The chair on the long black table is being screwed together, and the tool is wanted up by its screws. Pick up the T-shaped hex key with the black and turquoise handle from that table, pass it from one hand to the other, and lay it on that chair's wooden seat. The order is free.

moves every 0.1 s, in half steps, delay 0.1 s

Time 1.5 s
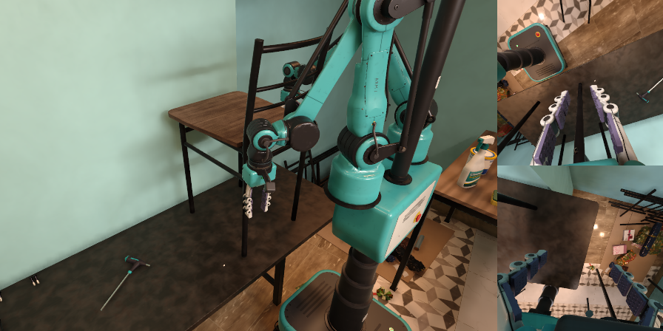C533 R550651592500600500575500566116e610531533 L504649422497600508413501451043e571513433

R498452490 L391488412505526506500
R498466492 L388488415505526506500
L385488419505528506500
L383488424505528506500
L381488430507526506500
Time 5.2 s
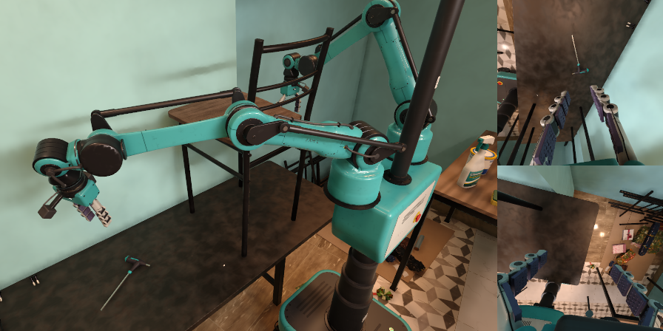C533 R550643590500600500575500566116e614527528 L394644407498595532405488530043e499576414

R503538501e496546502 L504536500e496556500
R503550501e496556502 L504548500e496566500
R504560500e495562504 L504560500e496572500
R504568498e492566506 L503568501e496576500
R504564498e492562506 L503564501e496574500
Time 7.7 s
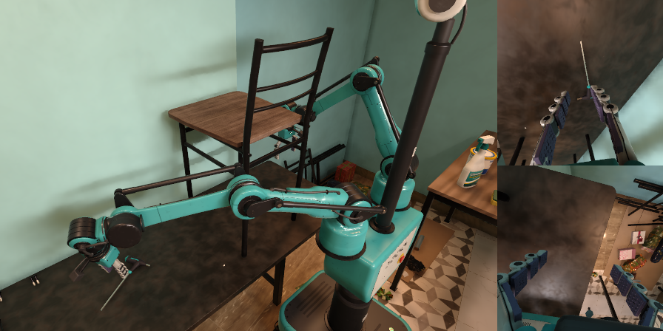C533 R550700590500600500575500566116e613583529 L394700407498595532405488530043e499631414

R504524500 L504522498
hold
R502502499
hold
hold
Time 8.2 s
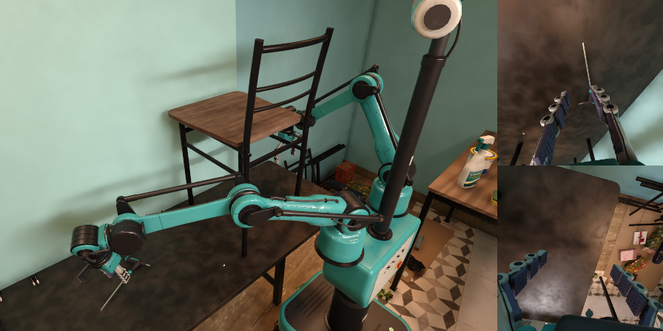C533 R550705590500600500575500566116e614589528 L394705407498595532405488530043e499638414

L503498501
hold
hold
L498512519498500501500
L493528536496500502500
L486552560495502503500
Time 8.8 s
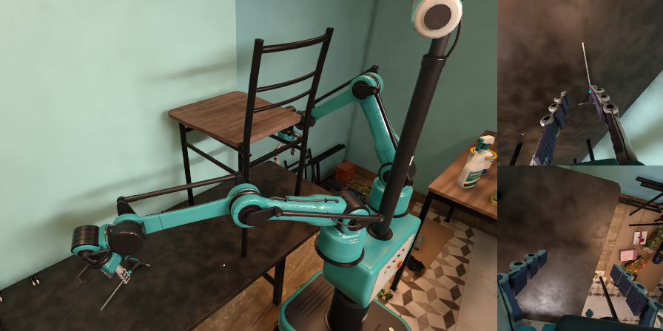C533 R550705590500600500575500566116e614589528 L394707409498595532405488530043e499638414

L482566570493502503489
L483570568
L487566557495500503479
L492558539
L497548526498500501500
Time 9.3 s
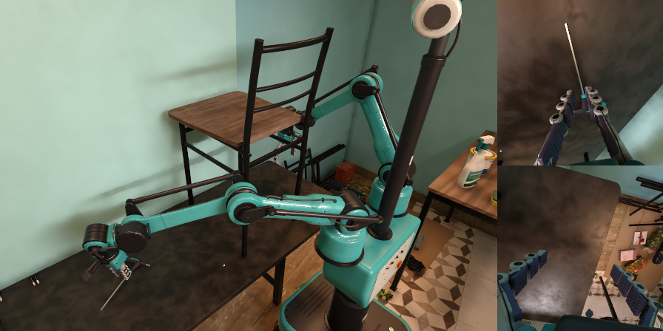C533 R550705590500600500575500566116e614589528 L390720421497596528406488531022e497641420

L500538513
L502526508
L502514504
hold
hold
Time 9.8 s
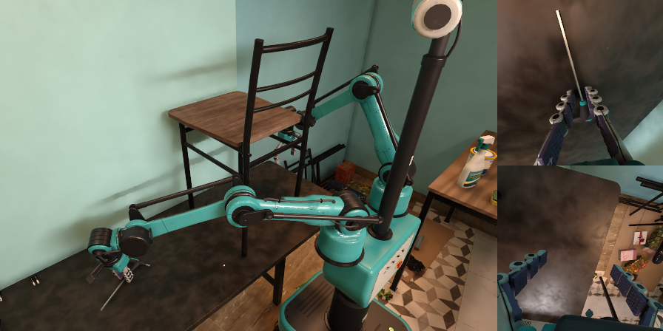C533 R550705590500600500575500566116e614589528 L390727424497596527406488532022e496646422

L501502502500500500478
hold
hold
hold
hold
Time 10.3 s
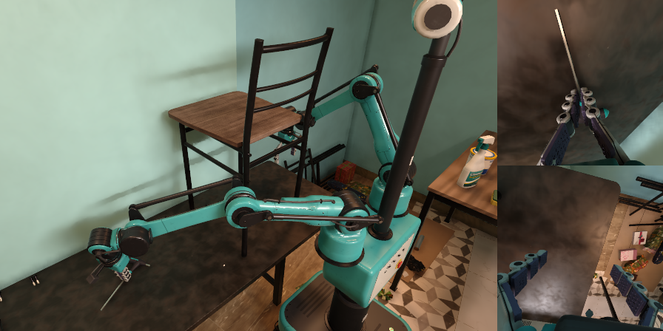C533 R550705590500600500575500566116e614589528 L390728424497596527406488532004e495647422

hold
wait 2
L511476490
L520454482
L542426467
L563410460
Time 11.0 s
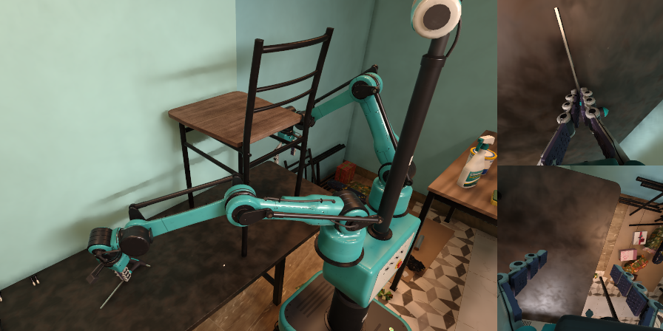C533 R550705590500600500575500566116e614589528 L390726423497596527406488531004e496643422

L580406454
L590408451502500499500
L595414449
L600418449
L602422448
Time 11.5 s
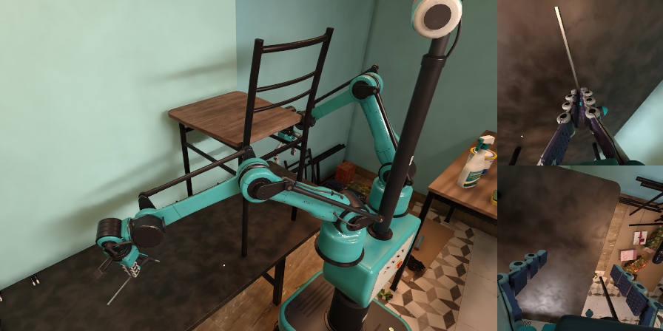C533 R550705590500600500575500566116e614589528 L405708414496596528406487531004e508617418

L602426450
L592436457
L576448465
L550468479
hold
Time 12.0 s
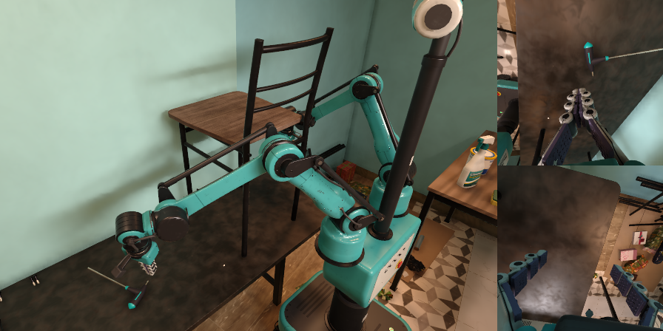C533 R550705590500600500575500566116e613589528 L425695404496596528406487531000e523600416

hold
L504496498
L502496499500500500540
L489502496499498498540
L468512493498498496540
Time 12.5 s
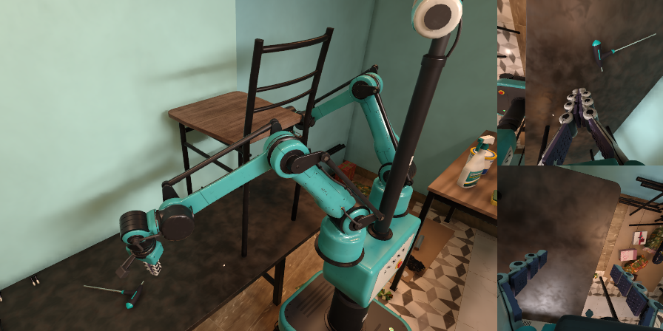C533 R550705590500600500575500566116e613589528 L427693403497596528406488531000e525598416

L443526487498496492540
L422540484498494490517
L414556481497492488500
L415568482497492488500
L427580485498492490500
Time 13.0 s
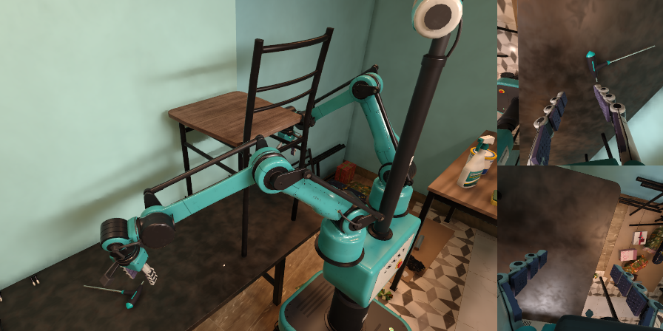C533 R550705590500600500575500566116e613589528 L416699400502596527404494529057e513611414

L440590490497494493500
L460592494497496495500
L478586499
L490572502
L497556504
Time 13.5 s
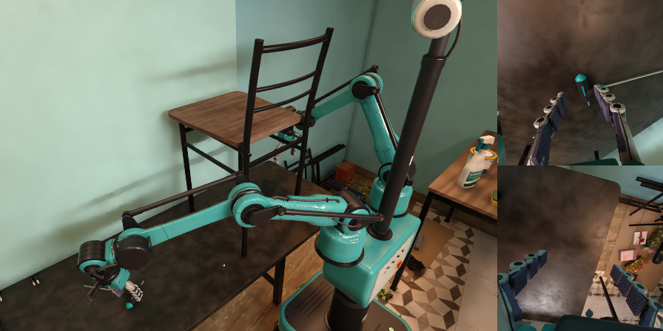C533 R550705590500600500575500566116e614589528 L403718398507596525403501525057e500637411

L501542502
L503530501
L503516501
L503506501
hold
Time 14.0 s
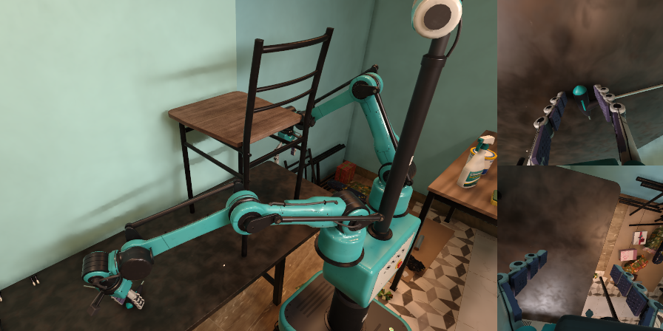C533 R550705590500600500575500566116e614589528 L403728399507597525403500525057e499642411

L502496499500500500460
L502496499500500500460
L502496499500500500460
L504498500500500500460
L504498500500500500472
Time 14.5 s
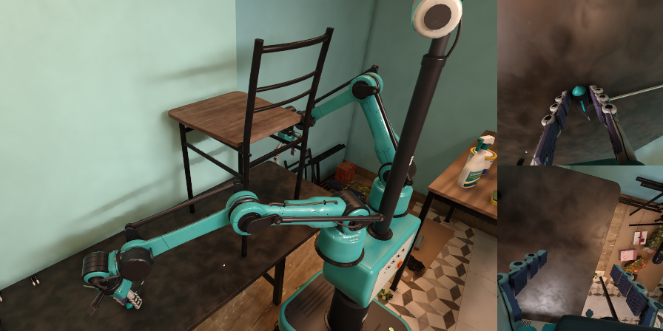C533 R550705590500600500575500566116e614589528 L403728399506597525403500525028e499643411

hold
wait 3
R502492499 L502494499
R502486499e496490502 L502486499e498496501
R502476499e496482502 L502476499e498486501
R503466501e495470504 L504464500e498472501
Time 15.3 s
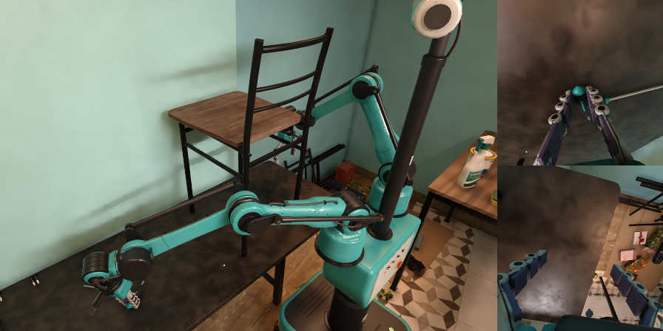C533 R550704590500600500575500566116e614589528 L403727399507597525403500525025e499642411

R504458500e496464502 L504456500e498466501
R503450501e496456502 L503446501e498458501
R502440499e496448502 L502438499e498452501
R502434499e498442501 L503430501e498446501
R503426501e501440497 L503424501e500440500
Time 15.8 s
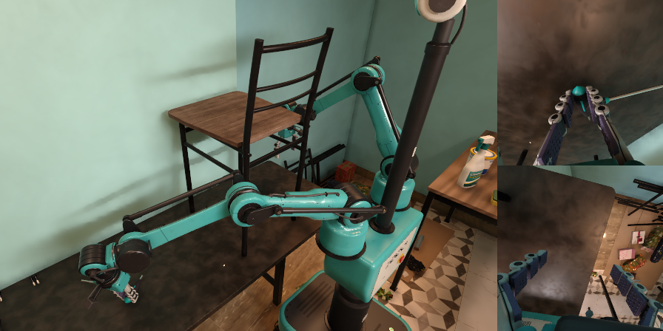C533 R550696590500600500575500566116e614580528 L403719399507597525403500525025e499633411

R504426500e501440497 L504422500e500440500
R504430500e499444498 L504428498e500446500
R504438498e498446501 L504436498e498450501
R502442499e496446502 L502440499e498452501
R502442499e495446503 L503440501e498450501
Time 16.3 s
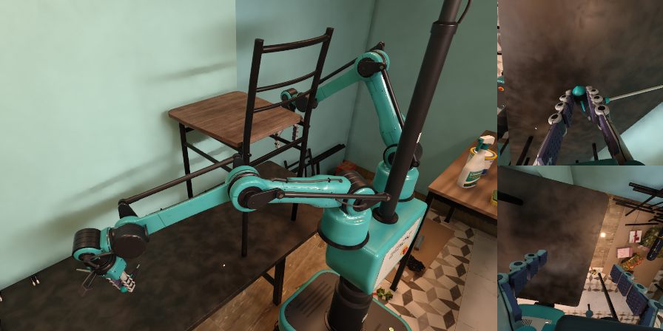C533 R550682590500600500575500566116e614567528 L403705399507597525403500525025e499620411

R503440501e495444503 L503438501e498448501
R504438500e496444502 L503436501e498448501
R504436500e496444502 L503434501e498448501
R504436498e496444502 L502434499e498448501
R502436499e496444502 L504434498e498448501
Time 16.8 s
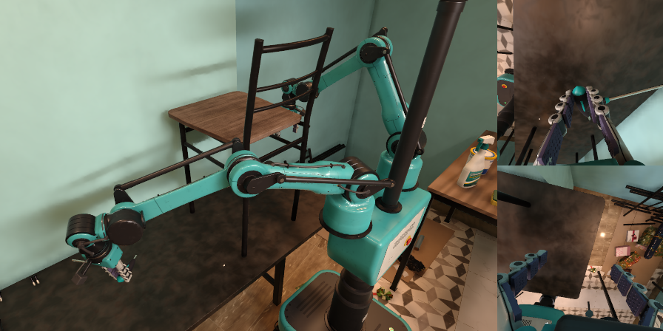C533 R550670590500600500575500566116e614555528 L403693399507597525403500525025e499608411

R502436499e496444502 L504434498e498446501
R503440501e495446503 L504438500e498448501
R503440501e496446502 L503436501e498448501
R503438501e496444502 L503436501e498448501
R504436500e496444502 L503434501e498448501
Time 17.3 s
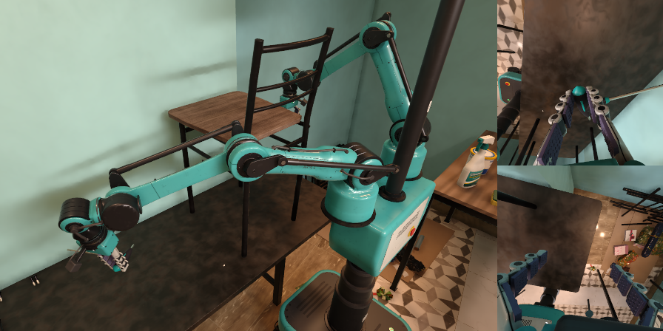C533 R550658590500600500575500566116e614543528 L403681399507597525403500525025e499596411

R504436498e496444502 L504434500e498448501
R504440498e496446502 L504438500e498450501
R502442499e495448503 L504440498e498452501
R503438501e496446502 L502438499e498452501
R503438501e495444503 L502436499e498450501
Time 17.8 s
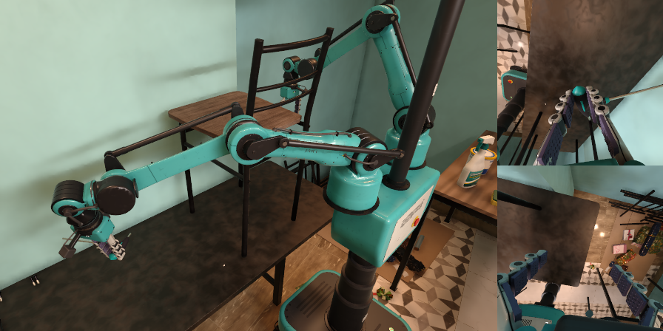C533 R550645590500600500575500566116e614530528 L403668399507597525403500525025e499583411

R504438500e496444502 L504434500e498448501
R504438500e496446502 L504436500e498448501
R504440500e496446502 L504438500e498450501
R504436500e496444502 L503434501e498450501
R502438499e496444502 L503436501e498450501
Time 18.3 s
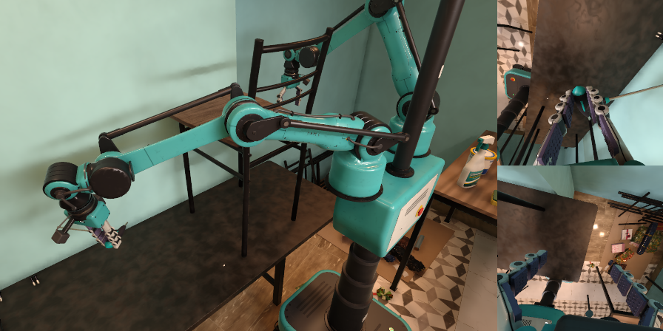C533 R550633590500600500575500566116e614518528 L403656399507597525403500525025e499571411

R502436499e496444502 L504434500e498448501
R502440499e495446503 L504438500e498450501
R504444500e494448505 L504442498e497454499
R504452500e492452506 L504450498e496460500
R504462500e492462506 L504460500e496470500
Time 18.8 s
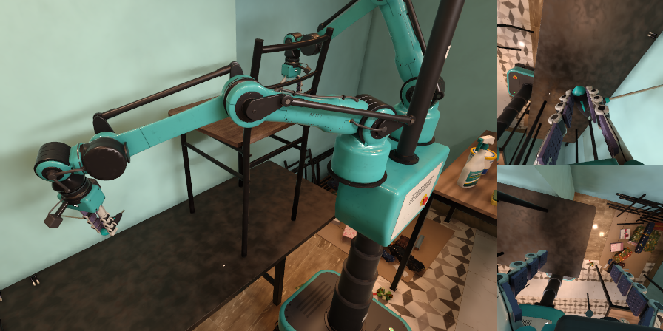C533 R550621590500600500575500566116e614506528 L403644399507597525403500525025e499559411

R503472501e494476505 L503470501e498482501
R503480501 L503480501
hold
hold
hold
